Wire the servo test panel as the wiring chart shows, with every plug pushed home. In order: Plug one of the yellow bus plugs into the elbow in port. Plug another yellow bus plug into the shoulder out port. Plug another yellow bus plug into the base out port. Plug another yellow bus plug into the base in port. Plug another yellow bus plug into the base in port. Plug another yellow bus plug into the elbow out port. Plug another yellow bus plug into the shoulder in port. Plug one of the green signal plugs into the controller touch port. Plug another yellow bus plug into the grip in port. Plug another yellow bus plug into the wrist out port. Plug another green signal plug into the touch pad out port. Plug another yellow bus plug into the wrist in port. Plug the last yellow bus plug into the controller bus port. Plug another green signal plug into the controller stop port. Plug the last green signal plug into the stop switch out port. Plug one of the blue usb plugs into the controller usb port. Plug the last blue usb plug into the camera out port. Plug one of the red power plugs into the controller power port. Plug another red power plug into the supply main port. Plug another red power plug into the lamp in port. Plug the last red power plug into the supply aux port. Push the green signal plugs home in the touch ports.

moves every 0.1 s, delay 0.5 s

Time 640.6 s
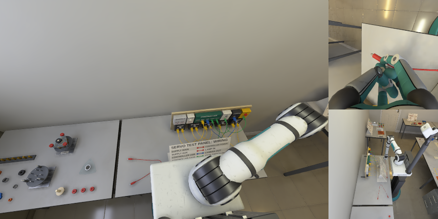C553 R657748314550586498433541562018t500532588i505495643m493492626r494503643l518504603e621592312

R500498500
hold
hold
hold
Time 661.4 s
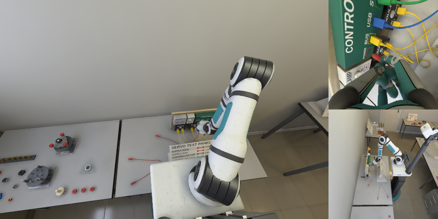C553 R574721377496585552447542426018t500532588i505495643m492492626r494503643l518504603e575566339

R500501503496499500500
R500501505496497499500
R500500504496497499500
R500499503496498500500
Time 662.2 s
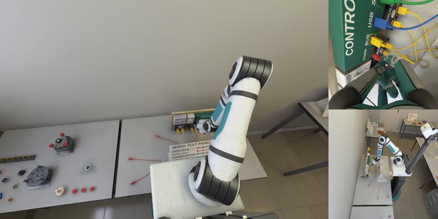C553 R574722378495588547450538423018t500532588i505495643m492492626r494503643l518504602e574565339

R500500502
R500499502
R500499502
Rm495490484
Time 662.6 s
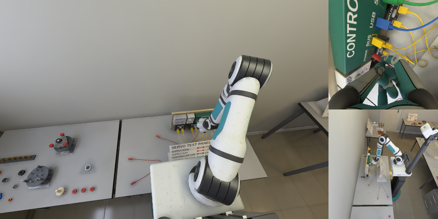C553 R574722380494590544451536421018t500532587i505495643m492492626r494503643l518504603e573565339

hold
hold
hold
hold
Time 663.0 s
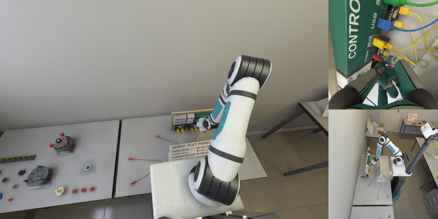C553 R574722381494590544451536421018t500532588i505496643m492492626r494503643l518504603e572565339

R499500503
R499499504
R500499505
R500500506
hold
R500500506
hold
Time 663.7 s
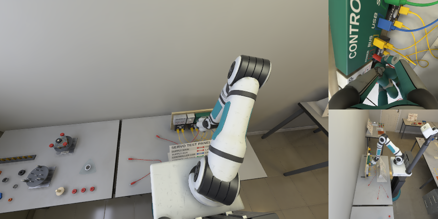C553 R574722381494590544450536421018t500532588i506496643m492492626r495504643l518504603e572565339

hold
hold
hold
hold
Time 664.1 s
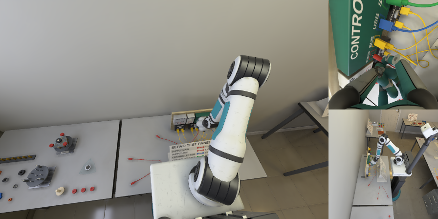C553 R574722382494590544450535421018t500532588i507497643m493492626r496505643l518504602e572565339

R499500504
hold
R500500505
hold
R500499505
hold
R500500505
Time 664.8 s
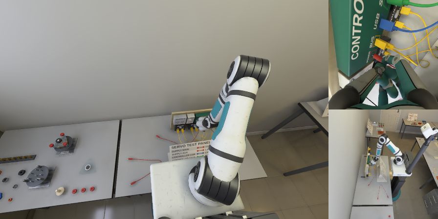C553 R574722382494590544450535421018t500532588i507498643m493492626r496505644l518504602e572565340

R500500505
hold
hold
hold
R500500502
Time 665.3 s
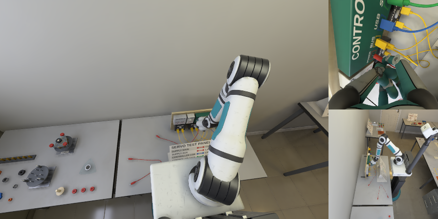C553 R574722382494590543450535421018t500532587i507498643m493492626r496506644l518504603e572565340

R501500499
R501500498
R500500499
hold
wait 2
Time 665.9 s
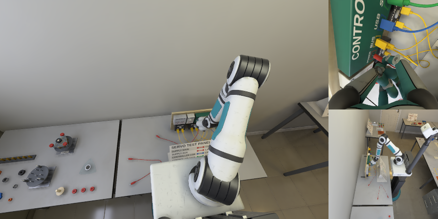C553 R574722382494590544450535421018t500532588i507498643m493492626r496506644l518504602e572565340

Ri510497501r494508501
hold
Ri510497500r494508500
Ri511496501r493510501
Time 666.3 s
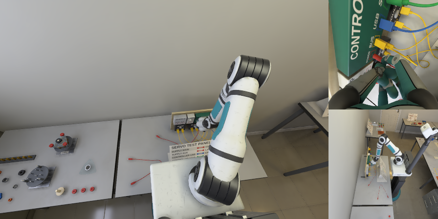C553 R574722381494590544451536421018t500532587i506497643m493492626r495504643l518504603e572565339

Ri507498502r496507502
Ri504499503r498504503
Ri501501503r500501503
hold
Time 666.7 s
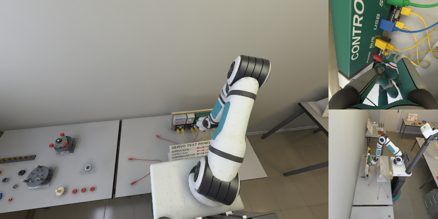C553 R574722382494590544451536421022t500532588i512495643m493492626r491509643l518504602e572565339

Ri499501501
Rr501500500
Rr501500500
hold
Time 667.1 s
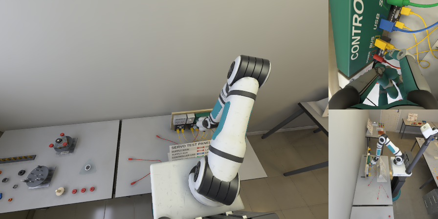C553 R574722381494590544451536421028t500532587i520493645m493492626r487517646l518504603e572565339

hold
R500501499502500498500
R499503498503500496500
R499505498504500495500
R500505498504500495500
R500503498504500495500
R500502498503500496500
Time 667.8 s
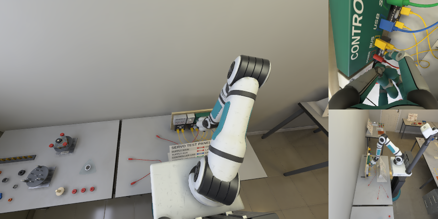C553 R574722381494590544451536421027t500532587i520494647m493492626r488517647l518504603e572565339

hold
hold
hold
hold
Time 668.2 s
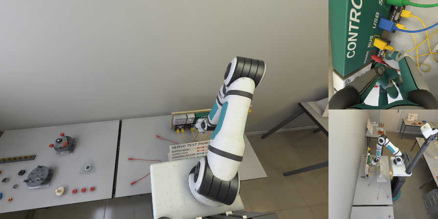C553 R574724381500587549453543423027t500532587i519494647m493492626r488517647l518504603e571568341

hold
Ri490504499r506492499
Ri484506493r510486493
Ri483506491r510486492
Ri482506489r511485490
